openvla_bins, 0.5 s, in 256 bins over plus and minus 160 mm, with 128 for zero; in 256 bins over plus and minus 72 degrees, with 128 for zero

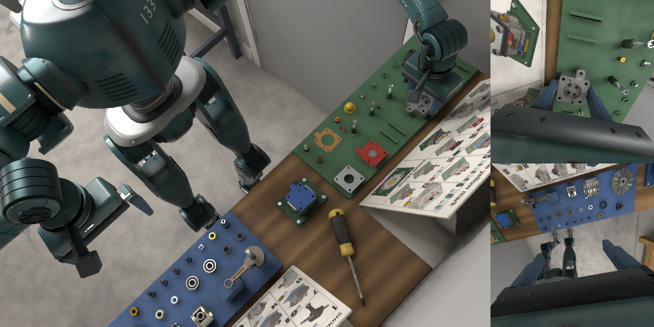R -207 115 655, 20 40 89, -72 68 -14, 110. L 408 -143 927, 20 40 89, -62 -66 43, 55. Base. Camera 888, -20 -40 -89

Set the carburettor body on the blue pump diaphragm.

128 128 128 128 128 128 255 116 130 117 128 128 128 101 128 128 128
